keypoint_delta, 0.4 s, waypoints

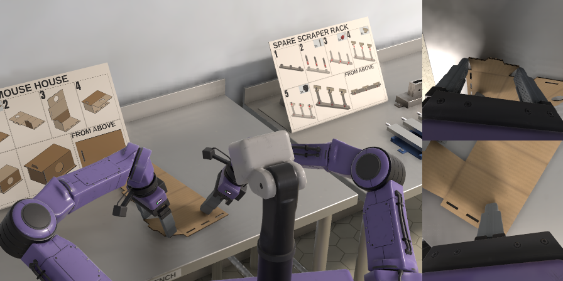R -6 1095 1443, -55 83 8, 15 0 99, 0. L -125 1075 1361, 22 96 19, -67 0 75, 84. Base. Camera 1916, 0 53 85, 100 0 0

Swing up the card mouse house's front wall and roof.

R500506501500501499500501499 L515475514521491511513491521 B501500500
